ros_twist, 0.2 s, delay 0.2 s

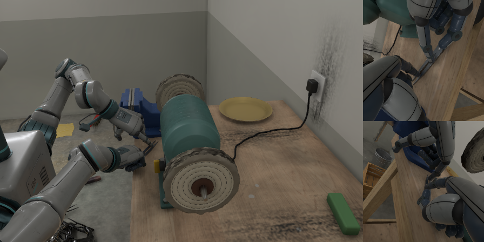R 377 44 868, 19 21 -96, 56 78 28, 0, tips 33 78 95, 29 114 114, 5 29 74, -8 26 68, -19 29 65. L 386 166 895, 11 40 -91, -91 41 7, 64, tips 15 10 122, 14 -103 118, 6 -36 86, -9 -31 79, -18 -32 70. Camera 451 -680 1444, 9 86 -50, 99 -12 -3

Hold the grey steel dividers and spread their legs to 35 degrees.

right_twist: {linear: {x: 0.000, y: 0.000, z: 0.000}, angular: {x: 0.00, y: 0.00, z: 0.00}}
right_gripper: {position: 0.000}
right_thumb: {thumb_x: 0.000, thumb_y: 0.000, thumb_z: 0.000}
right_index: {index_x: -0.005, index_y: -0.003, index_z: 0.002}
right_middle: {middle_x: 0.000, middle_y: 0.000, middle_z: 0.000}
right_ring: {ring_x: 0.000, ring_y: 0.000, ring_z: 0.000}
right_little: {little_x: 0.000, little_y: 0.000, little_z: 0.000}
left_twist: {linear: {x: 0.038, y: -0.035, z: -0.004}, angular: {x: 0.00, y: 0.00, z: 0.00}}
left_gripper: {position: 0.065}
left_thumb: {thumb_x: 0.000, thumb_y: 0.000, thumb_z: 0.000}
left_index: {index_x: 0.005, index_y: 0.002, index_z: 0.002}
left_middle: {middle_x: 0.000, middle_y: 0.000, middle_z: 0.000}
left_ring: {ring_x: 0.000, ring_y: 0.000, ring_z: 0.000}
left_little: {little_x: 0.000, little_y: 0.000, little_z: 0.000}
